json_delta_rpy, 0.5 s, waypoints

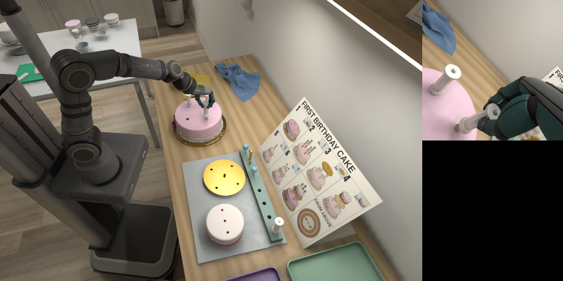R 415 290 176, 4 -2 -100, 95 32 3, 9, tips 14 28 104, 18 52 105, 3 48 106. Base. Camera 560 -465 882, -11 63 -77, 99 12 -4

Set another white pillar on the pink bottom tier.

{"arm": {"position": {"x": -0.3, "y": -0.1, "z": -27.1}, "rotation": {"roll": 0.1, "pitch": 0.0, "yaw": 0.0}, "grip": 0.00, "thumb": {"thumb_x": 0.0, "thumb_y": 10.8, "thumb_z": -3.1}, "index": {"index_x": -0.7, "index_y": -6.9, "index_z": -2.1}, "middle": {"middle_x": 0.3, "middle_y": -4.2, "middle_z": -1.1}}}
